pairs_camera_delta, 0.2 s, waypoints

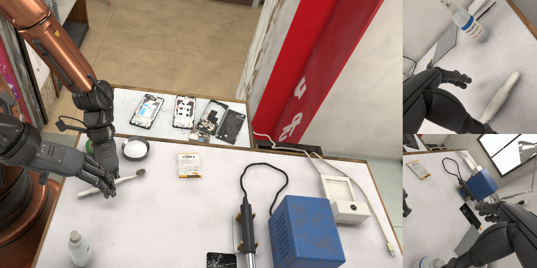R -229 83 567, -15 65 75, 99 4 16, 81, tips 13 -9 104, 19 104 97, 3 108 100, -12 105 96. L -245 113 815, -15 65 75, -41 -73 55, 81, tips 12 9 104, 20 -86 105, 5 -88 106, -8 -34 55. Camera 836, 15 -65 -75

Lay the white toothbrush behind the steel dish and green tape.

R: position x=+0 y=+0 z=+0 thumb thumb_x=-1 thumb_y=+0 thumb_z=+0 index index_x=+0 index_y=+1 index_z=-1 middle middle_x=+0 middle_y=+0 middle_z=+0 ring ring_x=+0 ring_y=-1 ring_z=+0 | L: position x=+7 y=-28 z=-20 rotation rx=+0.2 ry=-1.0 rz=-1.1 thumb thumb_x=+0 thumb_y=+2 thumb_z=+0 index index_x=+0 index_y=-3 index_z=+0 middle middle_x=+0 middle_y=-2 middle_z=+0 ring ring_x=+0 ring_y=+0 ring_z=+0
